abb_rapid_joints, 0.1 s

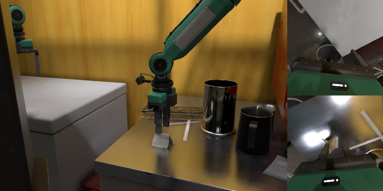R joints 6 78 -71 114 36 -44 20, 233 -443 55, 0 -1 -100, 60 -80 1, 44. L joints 61 9 -79 72 61 -87 61, 616 -24 211, 0 0 -100, 0 -100 0, 110. Torso joints 884. Camera -444 -104 376, 89 -36 -27, -38 -92 -2
T_ROB_R: MoveAbsJ [5.7,77.8,-70.6,114.0,36.4,-44.2,20.4], vmax, fine, tool0;
T_ROB_R: g_MoveTo 44.1;
T_ROB_L: MoveAbsJ [60.7,8.8,-78.8,71.9,60.6,-86.6,61.2], vmax, fine, tool0;
T_ROB_L: g_MoveTo 110.0;
Set_torso [884.5];

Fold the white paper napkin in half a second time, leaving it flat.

T_ROB_R: MoveAbsJ [5.6,77.9,-70.6,114.4,36.2,-44.4,20.8], vmax, fine, tool0;
